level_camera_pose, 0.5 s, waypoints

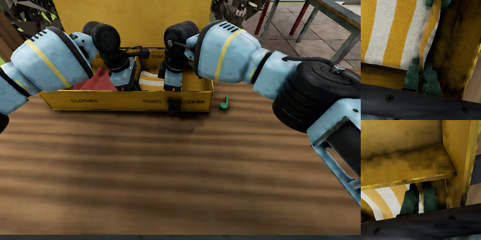R -46 392 429, -24 97 7, 0 8 -100, 9. L -150 392 431, 25 97 7, -1 7 -100, 8. Base. Head 0 52. Camera 440, 0 79 62, 100 0 0
R488598357476597507500508400009 L463598358525597507499507400008 B500500500 E500500

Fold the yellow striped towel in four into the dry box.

R488598357476597507500507400023 L463598358525597506499506400025
